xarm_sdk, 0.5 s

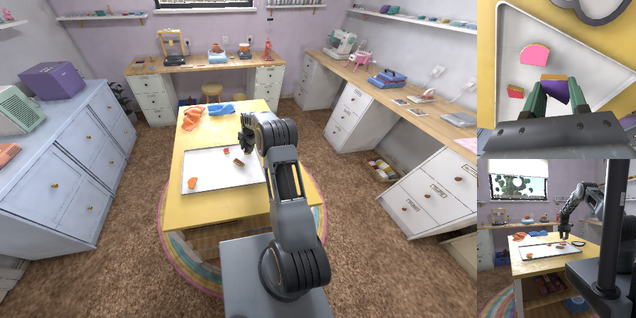R 612 -3 84, -1 1 -100, -82 -58 0, 39. Base. Camera -2 153 701, 66 -11 -74, -17 -98 0
arm.set_servo_cartesian([612.4, -3.1, 83.9, 179.8, 0.5, -54.8])
arm.set_gripper_position(349)
base.move(0.0, 0.0, 0.0)

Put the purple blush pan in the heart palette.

arm.set_servo_cartesian([610.8, -109.8, 72.7, 179.7, 0.2, -47.9])
arm.set_gripper_position(314)
base.move(0.1, 0.0, 0.0)
